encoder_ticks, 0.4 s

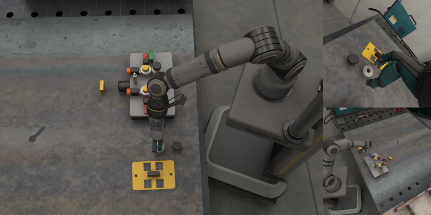R joints -56 31 -23 94 58 55 -101, 367 368 55, 0 0 -100, -23 97 0, 47, tips 13 9 105, 20 69 105, 5 69 106. Torso joints 505. Base. Camera 216 764 1215, 14 -40 -91, -93 -36 1
1415,2402,1791,3122,2713,2679,903,47,13,9,105,20,69,105,5,69,106,505,0,0,2048

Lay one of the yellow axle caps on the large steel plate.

1503,2386,1731,3049,2667,2854,859,48,13,9,105,20,69,105,5,69,106,505,0,0,2048
